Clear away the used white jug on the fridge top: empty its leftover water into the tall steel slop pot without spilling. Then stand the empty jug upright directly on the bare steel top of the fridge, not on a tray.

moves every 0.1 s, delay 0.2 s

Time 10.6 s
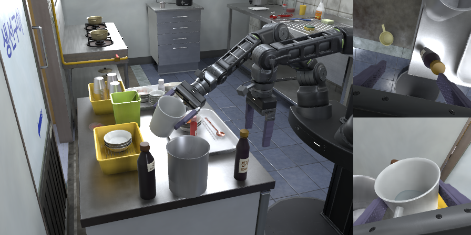C528 R488636509429537440431449552097e600587599 L566643489500600500473500596110e650569505

R496498488504495506500
R496499489503495506500
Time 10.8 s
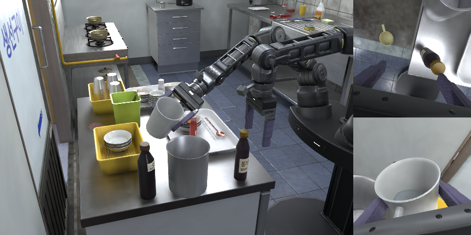C528 R486636506429536439431446548097e599588598 L566643489500600500473500596110e650569505

R498498490502496505500
R499498492502497504500
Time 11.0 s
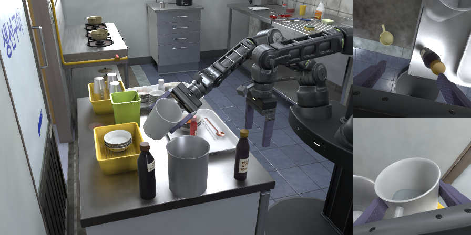C528 R485636503430534437432440543097e595593599 L566643489500600500473500596110e650569505

R500498494502497504500
R501498496502498504500
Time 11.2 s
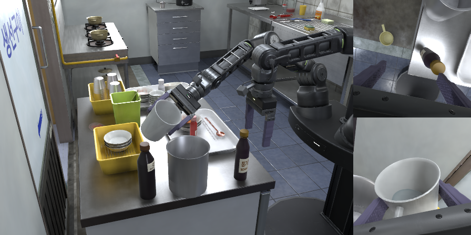C528 R484636501431533436433437540097e594595598 L566643489500600500473500596110e650569505

R502498498
R502498498500499501500
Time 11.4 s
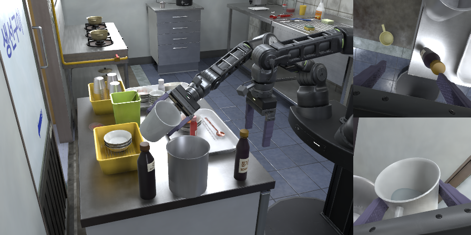C528 R483636499431532435434435537097e594596598 L566643489500600500473500596110e650569505

R502499499
hold
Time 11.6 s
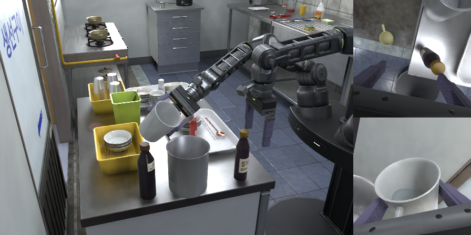C528 R484635499431532435435433537097e593597598 L566643489500600500473500596110e650569505

hold
hold
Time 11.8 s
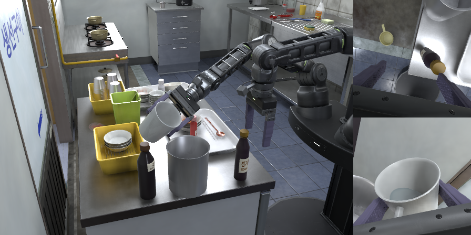C528 R484636498431531434435433536097e593597598 L566643489500600500473500596110e650569505

hold
R501498501
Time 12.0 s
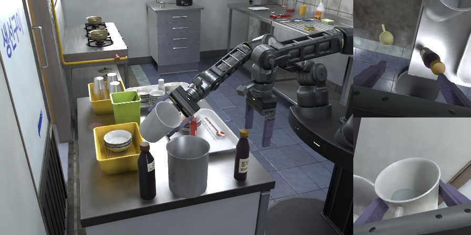C528 R484636498431531434435433536097e593597598 L566643489500600500473500596110e650569505

R501498501501500501500
R501498501501500502500
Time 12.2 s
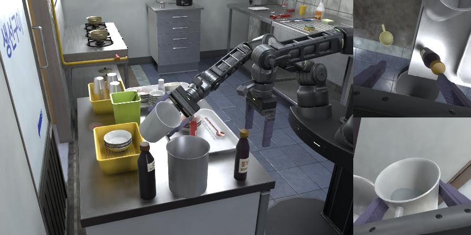C528 R484636498431531434435433536097e593597598 L566643489500600500473500596110e650569505

R502498500501500503500
R503499499501500503500
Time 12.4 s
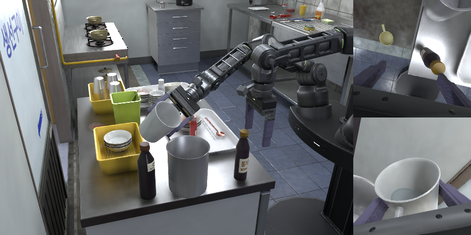C528 R484636498431532435435433536097e594597598 L566643489500600500473500596110e650569505

R504499498502500503500
R503498499503500504500
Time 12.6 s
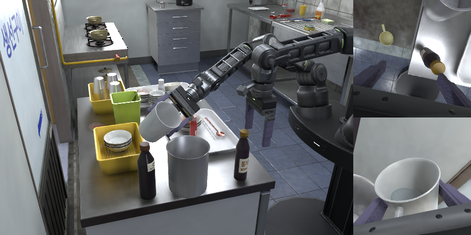C528 R484636498431530435437431535097e595596596 L566643489500600500473500596110e650569505

R503498500502500504500
R503498501502500505500
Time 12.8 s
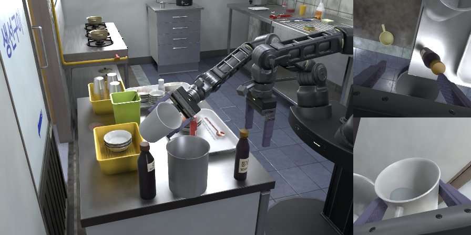C528 R484636498430530435438430534097e596595595 L566643489500600500473500596110e650569505

R503498501503501505500
R504498500503501505500
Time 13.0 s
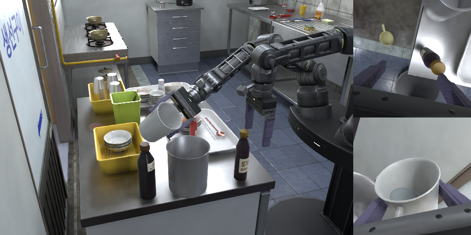C528 R485636498429529436440427533097e599593591 L566643489500600500473500596110e650569505

R504498500503500505500
R503498500502500505500
